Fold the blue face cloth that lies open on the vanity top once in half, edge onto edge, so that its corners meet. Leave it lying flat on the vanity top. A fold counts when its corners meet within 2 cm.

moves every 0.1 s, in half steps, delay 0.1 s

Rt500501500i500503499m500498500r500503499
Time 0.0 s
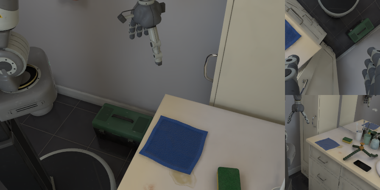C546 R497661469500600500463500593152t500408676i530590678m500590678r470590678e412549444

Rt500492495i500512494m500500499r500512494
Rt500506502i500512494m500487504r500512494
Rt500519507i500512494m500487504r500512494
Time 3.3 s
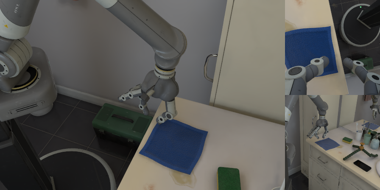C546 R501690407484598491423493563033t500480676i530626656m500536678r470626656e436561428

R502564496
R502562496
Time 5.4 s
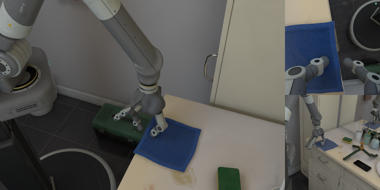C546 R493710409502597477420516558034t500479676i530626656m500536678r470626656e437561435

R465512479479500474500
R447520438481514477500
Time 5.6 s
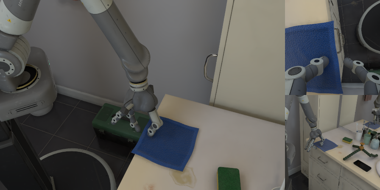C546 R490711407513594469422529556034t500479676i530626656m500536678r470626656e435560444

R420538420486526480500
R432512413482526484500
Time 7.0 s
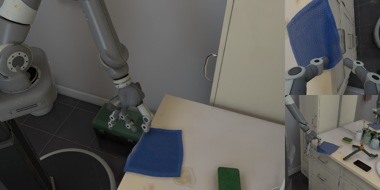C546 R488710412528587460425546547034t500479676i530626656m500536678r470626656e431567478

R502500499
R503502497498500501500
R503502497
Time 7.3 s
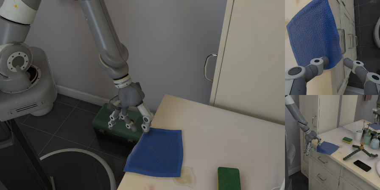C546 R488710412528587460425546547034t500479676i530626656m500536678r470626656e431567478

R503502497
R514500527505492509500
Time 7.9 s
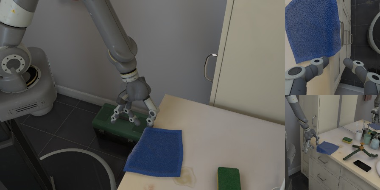C546 R493710423520592467415533541034t500479676i530626656m500536678r470626656e433560456

R532498543530500543500
R530498445530524543500
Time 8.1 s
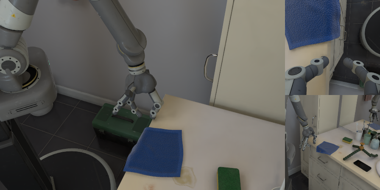C546 R495710432510596473410520538034t500479676i530626656m500536678r470626655e437561447

R523498363529542539500
R515502357523542525500t500498501
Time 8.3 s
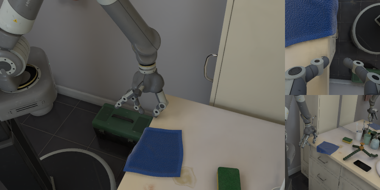C546 R498709425494598481413504549032t500481675i530626655m500536678r470626655e443565434

R515504413t500496502
R513504474t500491503
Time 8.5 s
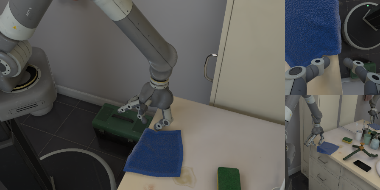C546 R499709410484598490421494560030t500483674i530626655m500536678r470626655e445568426

R511504501t500488504
R509506498t500485505
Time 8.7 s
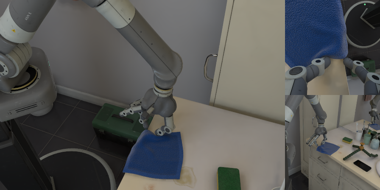C546 R501709409484598490421493561031t500482675i530626655m500536678r470626655e446568426

Rt500485505
Rt500484505
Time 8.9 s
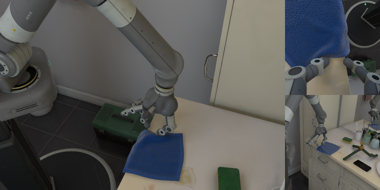C546 R501709409484598490421494561033t500480675i530626655m500536678r470626655e446568426

hold
Rt500486503
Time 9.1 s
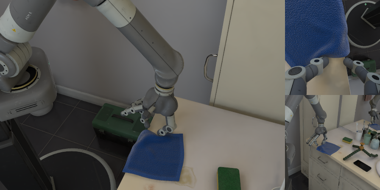C546 R501708409485598490421494561035t500479677i530626655m500536678r470626655e446568426

Rt500488502
Rt500491501
Rt500494500
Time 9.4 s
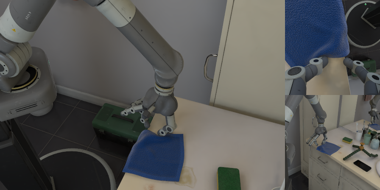C546 R501708409485598490421494561036t500477676i530626655m500536678r470626655e446568426

Rt500497500
R502506499t500500501
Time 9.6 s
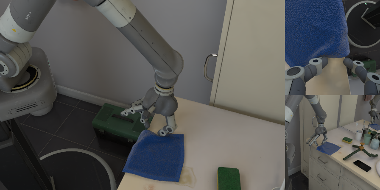C546 R501709409485598490421494561036t500477675i530626655m500536678r470626655e446568426

R504492502503502503500t500501502
R505476503t500503502
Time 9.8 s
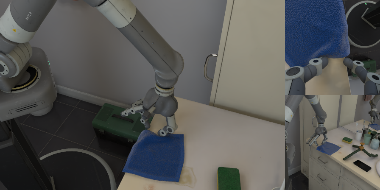C546 R501709409484598490421493561035t500478675i530626655m500536678r470626655e446568426

R509462492502502506500t500503501
R514456479503502507500t500501500
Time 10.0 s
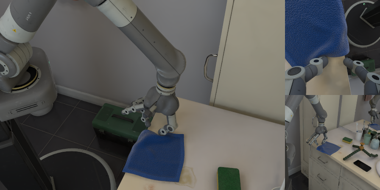C546 R502705409483598491421492561034t500479677i530626655m500536678r470626655e445567426

R520474461505502506500
R524494450504502505500t500499499
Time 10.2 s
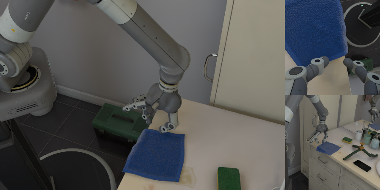C546 R504700406480598493422489562033t500480677i530626655m500536678r470626655e445568424

R523512448504502505500
R519524456504502505500e525536454
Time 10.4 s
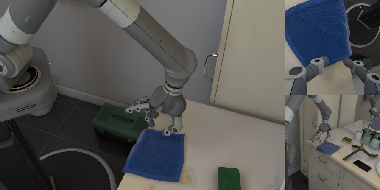C546 R507701401478598495423486562034t500479676i530626655m500536678r470626655e448571420

R513528472504500505500e519534451
R507526484503500503500e514526463
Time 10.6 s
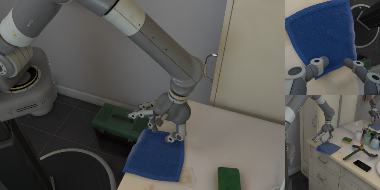C546 R508704396476597496424483562034t500479676i530626655m500536678r470626655e450575415

R505516496e506512482
Re501502494
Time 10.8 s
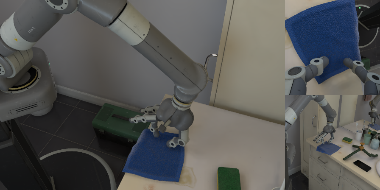C546 R509706395475597497424482562034t500479676i530626655m500536678r470626655e451577412

hold
R497500500
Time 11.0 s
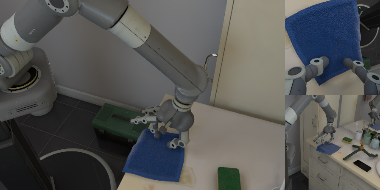C546 R509706395475597497424482562034t500479676i530626655m500536678r470626655e451577412

hold
R500502500
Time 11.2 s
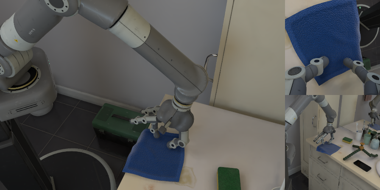C546 R509706395475597497424482562034t500479676i530626655m500536678r470626655e451577412

R500504500
R497506500
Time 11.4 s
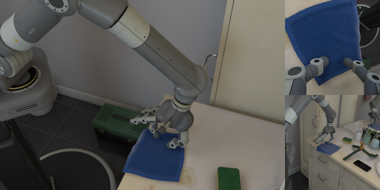C546 R509707395475597497424482562034t500479676i530626655m500536678r470626655e451577412

R499506498
R502506493
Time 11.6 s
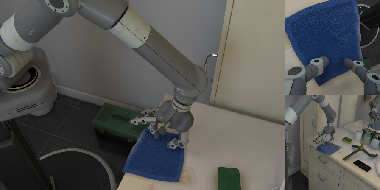C546 R509707395475597497424482562034t500479676i530626655m500536678r470626655e451577412

R504506486
R508506478
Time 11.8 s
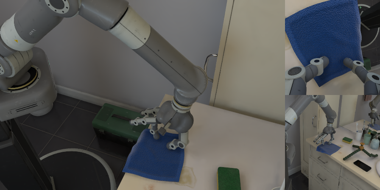C546 R509708394475597497424482562033t500480675i530626655m500536678r470626655e452578411

R511504473
R511504476
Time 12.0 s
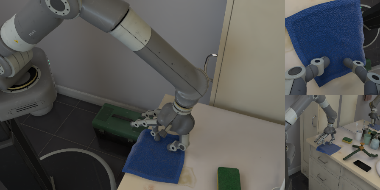C546 R510708392476597497424483562032t500482675i530626655m500536678r470626655e452579410

R508506481
R504506489
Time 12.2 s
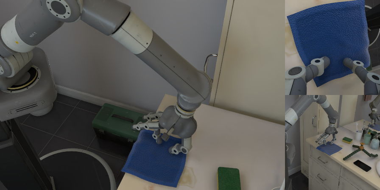C546 R511708389476597497424482562031t500482674i530626655m500536678r470626655e453580409

hold
R500504497
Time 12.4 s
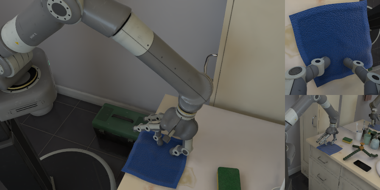C546 R512708389476597497424483562030t500483674i530626655m500536678r470626655e453581409

Rt500496502
hold
Re497506484
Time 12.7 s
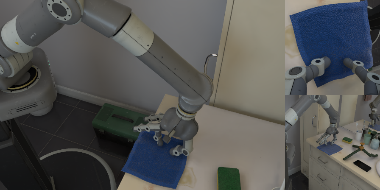C546 R512708388476597497424483562030t500483674i530626655m500536678r470626655e453581409

Re491508466
Re489510460
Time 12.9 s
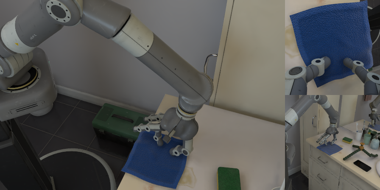C546 R512708388476597497424483562030t500483674i530626655m500536678r470626655e452581406

Re490512459
Re489514458
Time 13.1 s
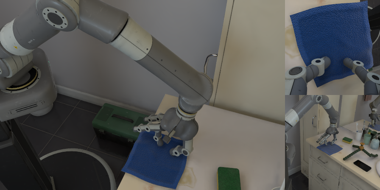C546 R512708388476597497424483562030t500483674i530626655m500536678r470626655e450582401

Re489516458
Re490516459
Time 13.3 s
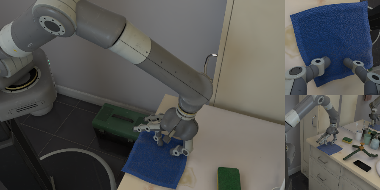C546 R512708388476597497424483562030t500483674i530626655m500536678r470626655e449583397

Re490518459
Re489522458
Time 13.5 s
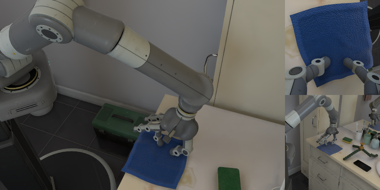C546 R512708388476597497423483562030t500483674i530626655m500536678r470626655e448585393

Re487524459
R497502500500500500500e485520463
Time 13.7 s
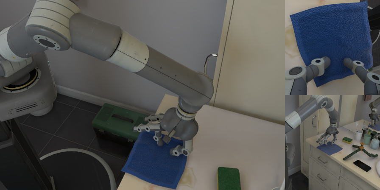C546 R512708388476597497424483562030t500483674i530626655m500536678r470626655e446587388

R491484502495494494500e475488482
R481466505490490488500
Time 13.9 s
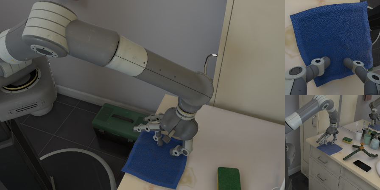C546 R511707388478597495422485561032t500481675i530626655m500536678r470626655e443586386

R459462510484490480500
R436472510481492474500
